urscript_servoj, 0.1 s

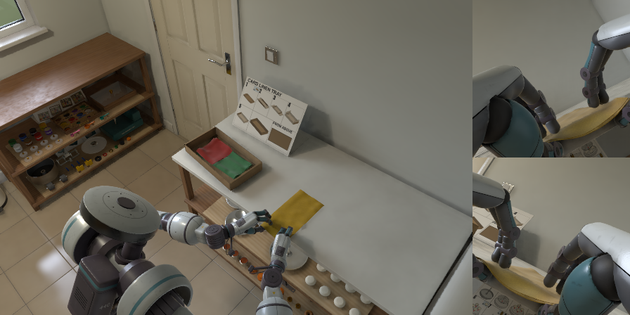R joints 46 60 -34 125 -29 -24 89, 716 -198 806, 70 35 -62, 60 17 78, 26, tips 21 35 153, 30 81 154, 6 81 155. L joints 69 29 -66 121 -34 -59 77, 712 -95 805, 72 -29 -62, -62 13 -78, 13, tips 22 -43 152, 30 -74 153, 6 -78 153. Torso joints 307. Base. Camera -57 -802 2293, 47 53 -71, 71 -70 -6
servoj([0.8049, 1.0431, -0.5989, 2.1731, -0.5116, -0.4183, 1.5475]) # right
rq_move(200) # right
set_thumb([0.021, 0.035, 0.153]) # right
set_index([0.030, 0.081, 0.154]) # right
set_middle([0.006, 0.081, 0.155]) # right
servoj([1.2059, 0.5105, -1.1453, 2.1155, -0.5904, -1.0222, 1.3353]) # left
rq_move(227) # left
set_thumb([0.022, -0.043, 0.152]) # left
set_index([0.030, -0.074, 0.153]) # left
set_middle([0.006, -0.078, 0.153]) # left
set_torso([0.307])
set_base([0.000, 0.000, 0.0000])

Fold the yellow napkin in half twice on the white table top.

set_thumb([0.021, 0.036, 0.153]) # right
set_index([0.030, 0.082, 0.155]) # right
rq_move(217) # left
set_thumb([0.022, -0.040, 0.153]) # left
set_index([0.030, -0.075, 0.154]) # left
set_middle([0.006, -0.079, 0.154]) # left
set_base([0.000, 0.000, 0.0003])
